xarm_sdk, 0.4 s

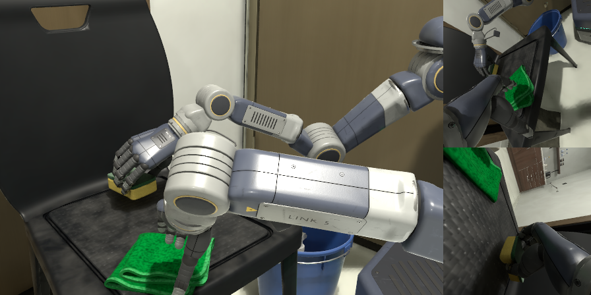R 747 -111 488, 53 -23 -82, 61 77 18, 47, tips 15 11 124, 21 74 126, 4 72 126, -13 67 122, -28 68 110. L 645 191 506, 26 -3 -97, 10 99 0, 96, tips 15 12 123, 21 -106 124, 4 -106 125, -13 -107 122, -28 -104 102. Camera 626 703 904, -7 -92 -38, -100 7 0
right.set_servo_cartesian([747.0, -111.2, 487.9, 167.7, 33.1, 134.9])
right.set_gripper_position(415)
right.move_thumb(15.0, 11.3, 124.4)
right.move_index(21.1, 74.4, 125.7)
right.move_middle(3.7, 71.9, 125.5)
right.move_ring(-12.5, 67.4, 122.0)
right.move_little(-27.8, 68.2, 109.5)
left.set_servo_cartesian([644.5, 190.5, 506.1, -179.9, 15.2, 174.0])
left.set_gripper_position(850)
left.move_thumb(15.0, 12.0, 123.1)
left.move_index(21.1, -105.7, 124.2)
left.move_middle(4.0, -106.2, 125.3)
left.move_ring(-12.5, -106.9, 121.5)
left.move_little(-28.1, -104.4, 102.2)

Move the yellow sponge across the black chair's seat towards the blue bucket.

right.set_servo_cartesian([689.0, -173.3, 485.0, 168.1, 32.9, 135.0])
right.set_gripper_position(285)
right.move_thumb(15.0, 17.4, 124.5)
right.move_index(21.1, 71.1, 125.4)
right.move_middle(3.7, 70.2, 125.1)
right.move_ring(-12.4, 65.9, 121.7)
right.move_little(-27.7, 68.9, 109.5)
left.set_servo_cartesian([644.6, 190.6, 505.9, -179.9, 15.2, 174.0])
